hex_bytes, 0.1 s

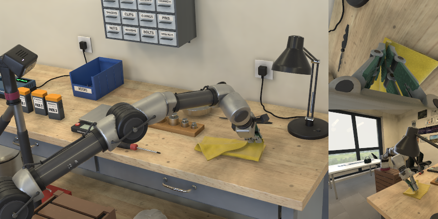R 262 985 1796, 33 77 54, -22 62 -75, 4. Camera 1942, -3 43 90, 100 7 0

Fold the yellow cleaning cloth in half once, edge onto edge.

80280483980E8067FEF19
